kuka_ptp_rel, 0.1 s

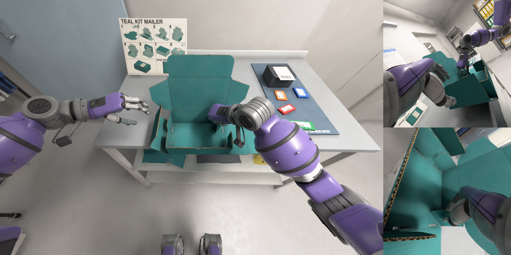R joints 43 30 -32 116 28 -72 -24, 499 -112 873, 36 -24 -90, 52 85 -2, 0, tips 15 39 124, 21 50 126, 2 51 123, -12 51 121. L joints 35 63 -22 108 131 -44 -78, 451 176 970, 27 -56 -79, -26 74 -61, 52, tips 15 -13 125, 23 -80 126, 7 -80 125, -10 -40 66. Torso joints 452. Base. Head 0 54. Camera 150 0 1327, 58 0 -81, 0 -100 0

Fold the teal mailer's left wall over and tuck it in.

L: PTP_REL {A1 0.13, A2 -0.09, A3 -0.14, A4 -0.14, A5 0.00, A6 -0.03, A7 -0.07}
L: GRIP(51.9)
